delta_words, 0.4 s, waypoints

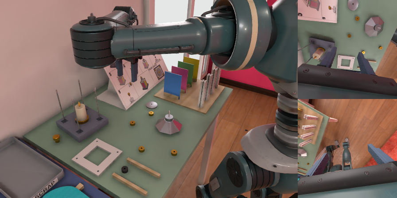R 580 231 910, 0 100 0, 99 0 15, 110. L -80 393 745, 0 100 0, 78 1 -62, 59. Base. Camera 614, 0 55 83, 100 0 0

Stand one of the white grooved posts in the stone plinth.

R right 0 L right 145 down 2 away 55 ccw 4 close 6 B500500500
